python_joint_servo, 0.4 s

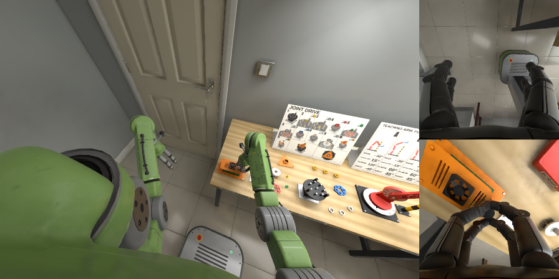R joints -21 5 42 54 135 127 -156, 520 -28 61, 0 0 -100, 67 -74 0, 0, tips 19 -3 146, 18 7 146, -18 4 146, -18 -5 147. L joints 36 -40 89 65 61 -149 115, 355 394 165, 0 0 -100, 0 -100 0, 126, tips 18 74 147, 18 -74 147, -18 -74 147, -18 74 147. Torso joints 737. Base. Camera 104 28 798, 58 22 -79, 35 -94 0
right.servo_j([-0.366, 0.095, 0.731, 0.944, 2.357, 2.215, -2.724])
right.gripper.move(0.000)
right.move_thumb(0.019, -0.003, 0.146)
right.move_index(0.018, 0.007, 0.146)
right.move_middle(-0.018, 0.004, 0.146)
right.move_ring(-0.018, -0.005, 0.147)
left.servo_j([0.622, -0.704, 1.549, 1.130, 1.066, -2.603, 2.015])
left.gripper.move(0.126)
left.move_thumb(0.018, 0.074, 0.147)
left.move_index(0.018, -0.074, 0.147)
left.move_middle(-0.018, -0.074, 0.147)
left.move_ring(-0.018, 0.074, 0.147)
torso.move(0.737)
base.move(0.000, 0.000, 0.000)

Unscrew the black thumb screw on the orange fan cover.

right.servo_j([-0.366, 0.090, 0.739, 0.947, 2.352, 2.223, -2.730])
right.gripper.move(0.001)
right.move_thumb(0.018, -0.016, 0.145)
right.move_index(0.018, 0.014, 0.144)
right.move_middle(-0.018, 0.014, 0.144)
right.move_ring(-0.018, -0.013, 0.144)
left.servo_j([0.622, -0.706, 1.549, 1.133, 1.066, -2.603, 2.015])
